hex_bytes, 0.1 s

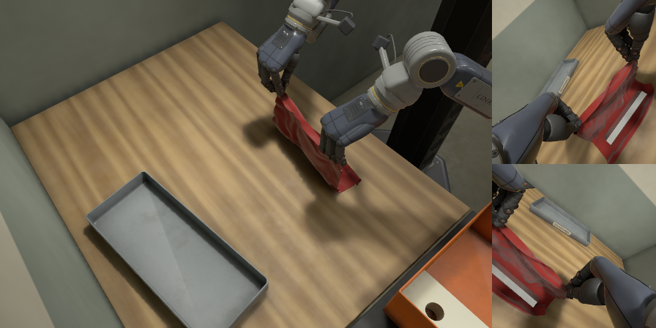R 48 623 653, 0 100 0, -80 0 -60, 0, tips 14 42 126, 21 51 126, 4 50 126, -13 47 122, -28 49 109. L 149 617 474, 1 100 0, 98 -1 18, 0, tips 13 -48 123, 21 -52 126, 2 -51 127, -13 -47 121, -27 -49 109. Base. Camera 1574, -4 81 58, 100 5 0

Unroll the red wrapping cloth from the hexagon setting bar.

7F987D821800800800FFF8008008008008008008008008008008008008008008007CD78D82F800800800FFF800800800800800800800800800800800800800800800800800800
